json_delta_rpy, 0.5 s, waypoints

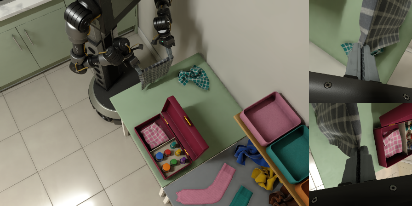R 319 -137 238, 60 1 -80, 76 -30 57, 3. L 393 60 238, 53 -22 -82, -77 29 -57, 3. Base. Camera 857 -807 1753, -22 34 -91, 80 60 3

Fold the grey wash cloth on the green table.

{"right": {"position": {"x": 28.9, "y": -12.0, "z": -33.5}, "rotation": {"roll": -0.3, "pitch": 3.2, "yaw": -1.7}, "grip": 0.01}, "left": {"position": {"x": 32.4, "y": -12.6, "z": -32.9}, "rotation": {"roll": 1.7, "pitch": 2.1, "yaw": -1.0}}}
